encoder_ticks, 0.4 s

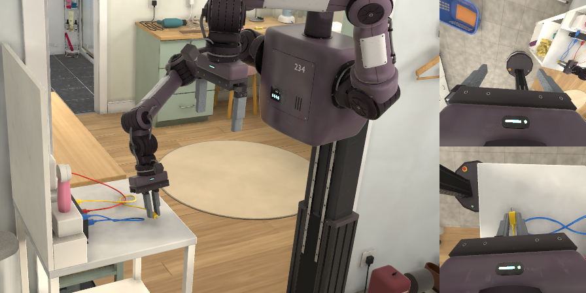R joints 21 64 -48 100 -63 -9 20, 380 -263 36, 1 34 -94, 100 -3 0, 14. L joints 150 14 -139 77 -84 61 130, 519 178 528, 0 0 -100, 0 -100 0, 110. Torso joints 903. Base. Camera 1254 1079 968, -58 -71 -40, -79 61 7
2289,2778,1507,3189,1335,1943,2271,14,3755,2203,465,2923,1090,2742,3523,110,903,0,0,2048

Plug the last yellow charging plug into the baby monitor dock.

2201,2934,1592,3332,1433,1955,2590,0,3753,2201,463,2920,1091,2743,3521,110,903,0,0,2048
